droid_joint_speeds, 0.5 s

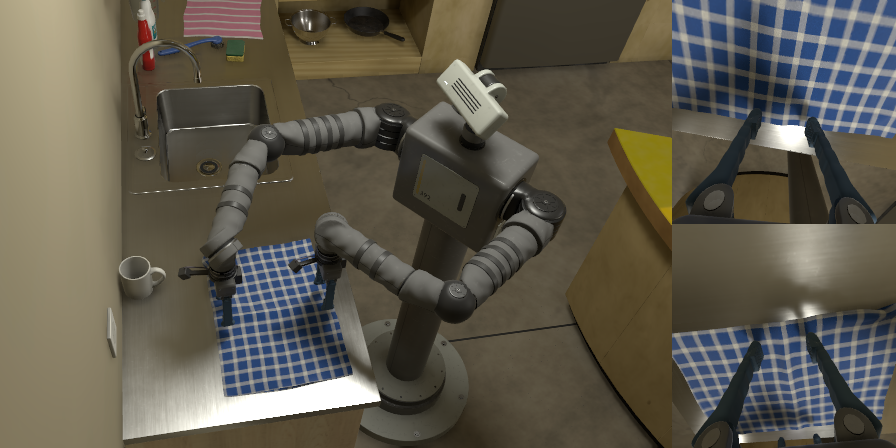R joints 99 31 -108 64 -108 98 35, 663 -261 53, -1 -1 -100, -56 -83 1, 69. L joints 88 2 -89 91 -128 111 17, 448 -107 53, 0 0 -100, -57 -82 0, 69. Camera 1343 523 1567, -55 -38 -75, -64 76 8

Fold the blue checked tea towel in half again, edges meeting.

[-0.09, -0.01, 0.01, -0.03, -0.01, -0.08, 0.02, 0.47, -0.08, 0.00, -0.05, 0.00, -0.05, -0.07, 0.04, 0.44]
